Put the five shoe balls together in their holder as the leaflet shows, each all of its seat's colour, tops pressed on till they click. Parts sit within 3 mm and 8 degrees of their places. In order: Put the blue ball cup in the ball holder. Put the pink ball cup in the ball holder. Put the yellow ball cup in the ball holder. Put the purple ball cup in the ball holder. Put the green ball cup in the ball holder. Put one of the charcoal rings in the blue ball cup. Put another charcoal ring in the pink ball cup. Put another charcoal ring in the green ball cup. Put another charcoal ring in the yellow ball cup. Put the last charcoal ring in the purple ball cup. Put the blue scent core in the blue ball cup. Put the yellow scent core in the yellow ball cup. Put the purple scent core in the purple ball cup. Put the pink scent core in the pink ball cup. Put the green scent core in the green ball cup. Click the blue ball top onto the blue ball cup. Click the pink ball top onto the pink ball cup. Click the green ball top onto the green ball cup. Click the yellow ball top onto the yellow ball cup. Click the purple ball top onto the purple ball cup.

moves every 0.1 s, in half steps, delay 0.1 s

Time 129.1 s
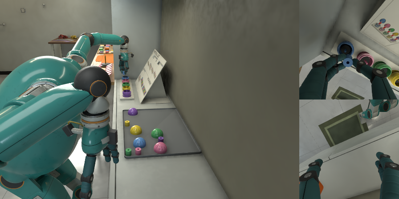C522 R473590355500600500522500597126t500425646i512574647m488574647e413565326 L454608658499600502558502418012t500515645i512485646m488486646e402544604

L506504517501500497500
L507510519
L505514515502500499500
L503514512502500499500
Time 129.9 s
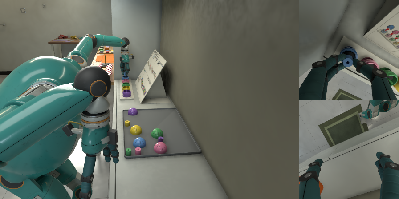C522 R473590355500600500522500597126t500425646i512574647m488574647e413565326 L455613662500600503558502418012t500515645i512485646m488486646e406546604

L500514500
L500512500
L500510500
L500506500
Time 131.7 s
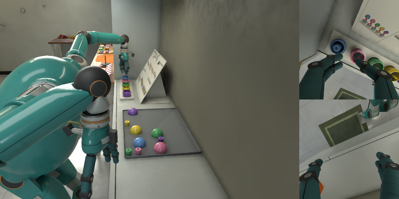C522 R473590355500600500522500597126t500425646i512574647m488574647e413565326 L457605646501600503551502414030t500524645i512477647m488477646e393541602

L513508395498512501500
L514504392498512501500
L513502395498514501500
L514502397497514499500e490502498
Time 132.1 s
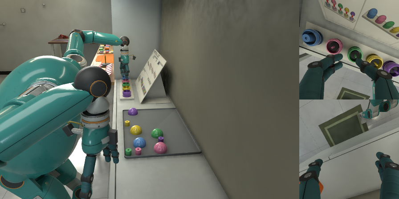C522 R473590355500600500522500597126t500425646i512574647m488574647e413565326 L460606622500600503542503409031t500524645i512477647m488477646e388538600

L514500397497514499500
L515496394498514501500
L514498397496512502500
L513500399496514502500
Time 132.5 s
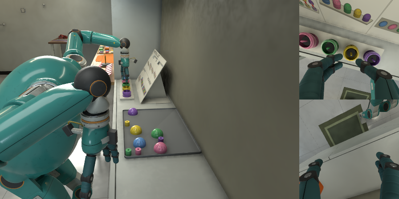C522 R473590355500600500522500597126t500425646i512574647m488574647e413565326 L463606599501600503532502405031t500524645i512477647m488477646e389539600

L511500400498514501500
L509500399497514499500
L510500397497514499500
L511498394498512501500
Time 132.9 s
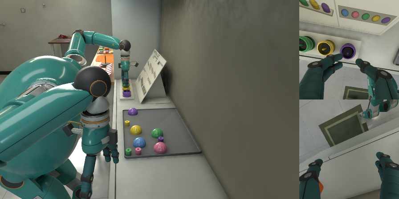C522 R473590355500600500522500597126t500425646i512574647m488574647e413565326 L465606576501600501522501402031t500524645i512477647m488477646e396540602

L512498398498512501500
L515496398498514501500
L514498397498514501500
L513500395498514501500e610518489
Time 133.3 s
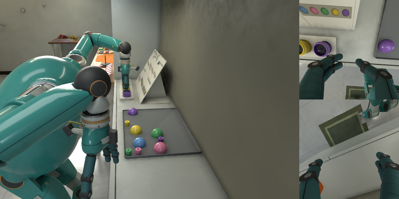C522 R473590355500600500522500597126t500425646i512574647m488574647e413565326 L468605553501600501512501401031t500524645i512477647m488477646e416544603

L513498393498514501500e616508475
L513496393498514501500
L510498397498512501500
L510502401500512500500
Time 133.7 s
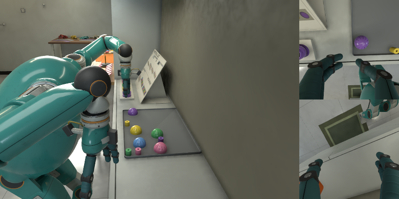C522 R473590355500600500522500597126t500425646i512574647m488574647e413565326 L471605529500600501502501400031t500524645i512477647m488477646e442547595

L511502400500514500500
L512502398498514501500e600504421
L513504393498514501500e592502414
L513510395497514499500e582504405
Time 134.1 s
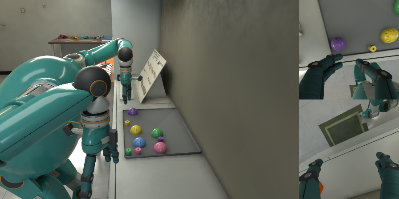C522 R473590355500600500522500597126t500425646i512574647m488574647e413565326 L473605507500600501491501400031t500524645i512477647m488477646e466548578

L513528413497512499500
L509544434498508501500
L503548463498504501500
L500542487
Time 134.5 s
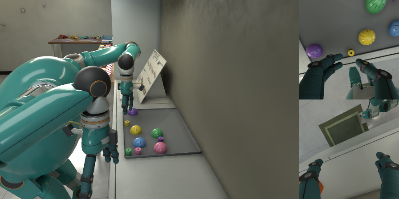C522 R473590355500600500522500597126t500425646i512574647m488574647e413565326 L475612489499600500484500401031t500524645i512477647m488477646e477553563

L499524498499502498500
hold
hold
hold
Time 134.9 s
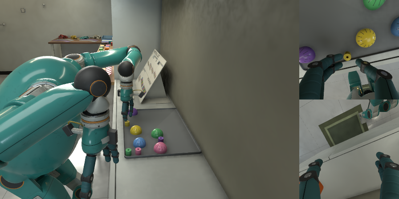C522 R473590355500600500522500597126t500425646i512574647m488574647e413565326 L475617488500600500483500401031t500524645i512477647m488477646e477555563

hold
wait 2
L499518503
L495536504
L497536503
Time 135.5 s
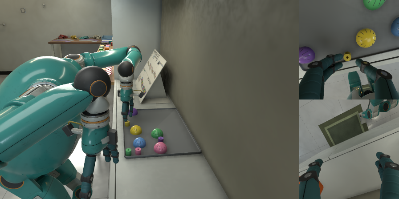C522 R473590355500600500522500597126t500425646i512574647m488574647e413565326 L475620489500600500483500401031t500524645i512477647m488477646e477558564

L499528503
L500516500
L500506500
hold
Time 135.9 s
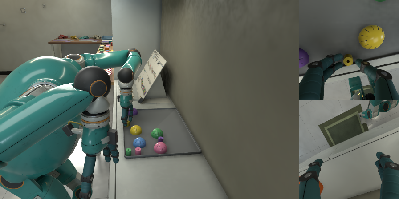C522 R473590355500600500522500597126t500425646i512574647m488574647e413565326 L475625489500600500483500402031t500524645i512477647m488477646e477560564

hold
L500500500t500496500i500504500m500503500
L500502500t500495500i500505500m500504500
hold
L500502500t500495500i500505500m500504500
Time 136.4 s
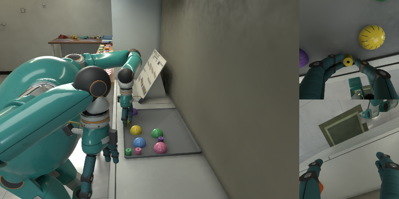C522 R473590355500600500522500597126t500425646i512574647m488574647e413565326 L475625489500600500483500401023t500520645i512481647m488480646e477561564

L500502500t500495500i500505500m500504500
L501504502t500495500i500505500m500504500
Lt500500501i500501500m500504500
Lt500501500m500504500
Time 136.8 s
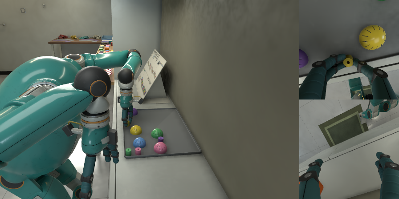C522 R473590355500600500522500597126t500425646i512574647m488574647e413565326 L475625489500600500483500401016t500517646i512483647m488484646e477561564

Lm500504500
L501496502t500496499i500502500m500501500
L501484502t500492497i500505498m500502499
L501468502
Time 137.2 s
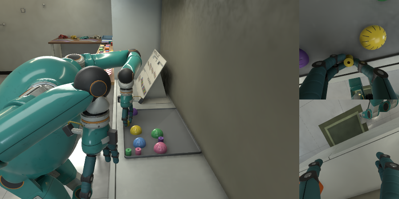C522 R473590355500600500522500597126t500425646i512574647m488574647e413565326 L475624490500600500483500401015t500517646i512484647m488485647e477560564

L501456502t500494498
L500454500t500494498i500506498m500504498
L500470500t500493498i500507498
hold
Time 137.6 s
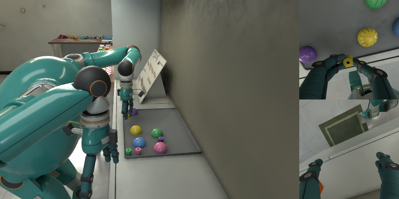C522 R473590355500600500522500597126t500425646i512574647m488574647e413565326 L475616490500600500483500401014t500516645i512484647m488485646e476555565

hold
hold
L498476505500496500500e493478508
L497454517500492500500e483464516
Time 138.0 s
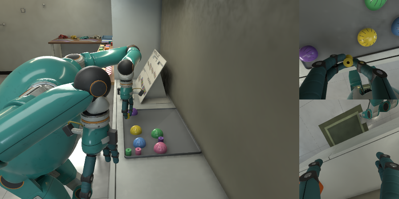C522 R473590355500600500522500597126t500425646i512574647m488574647e413565326 L475613491500600500484500401014t500516645i512484647m488485646e476553565

L495452546500482500500e464466545
L495464575501472502500
L492480589501466502500
L490496593502464499500
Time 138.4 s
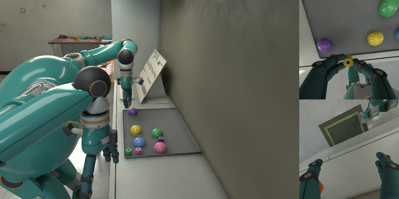C522 R473590355500600500522500597126t500425646i512574647m488574647e413565326 L474605505500600500503500400014t500516645i512484647m488485646e464548579

L489502595502462499500
L489502595503462501500
L491500595503464501500
L491500595503464501500
